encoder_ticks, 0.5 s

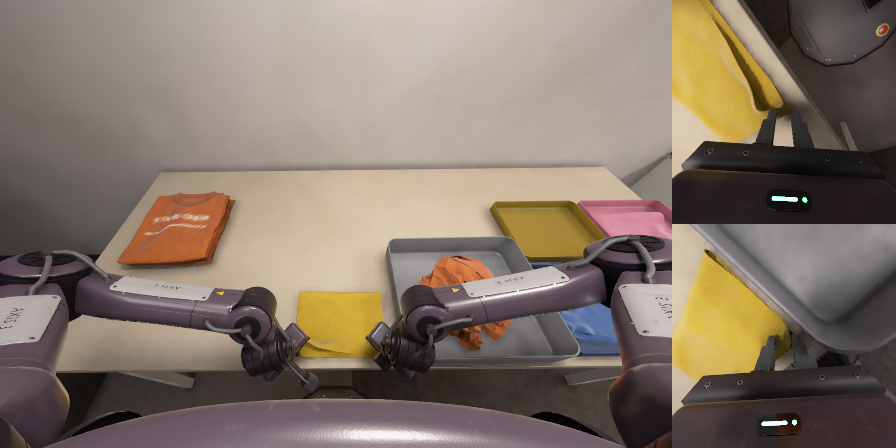R joints 69 42 -117 127 -57 -47 29, 276 -125 26, 21 8 -98, -67 -72 -20, 22. L joints 63 42 -109 127 -62 -50 33, 272 99 30, 21 -6 -98, -72 67 -19, 22. Torso joints 788. Base. Head 0 50. Camera 130 -15 698, 64 1 -77, 0 -100 -1
2837,2525,722,3499,1403,1511,2376,22,2760,2526,803,3494,1346,1478,2427,22,788,0,0,2048,2049,2618

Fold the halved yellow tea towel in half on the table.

2894,2522,770,3587,1259,1555,2525,22,2844,2511,820,3588,1205,1534,2601,22,788,0,0,2048,2048,2618
